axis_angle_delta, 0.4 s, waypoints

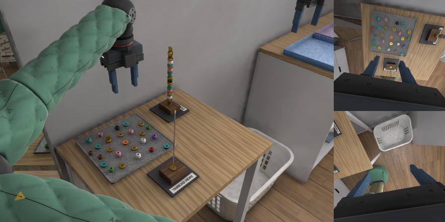R 594 -440 363, 0 0 -100, 0 -100 0, 110. L 749 194 272, -1 0 -100, 0 -100 0, 54. Base. Camera 106 528 712, 64 -49 -60, -60 -80 1

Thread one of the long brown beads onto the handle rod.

right position: 0.0 0.0 0.0
left position: 1.6 5.0 -6.8; rotation: 0.85 -0.52 0.00 0.5; gripper: 3.5
base: 0.0 0.0 0.0
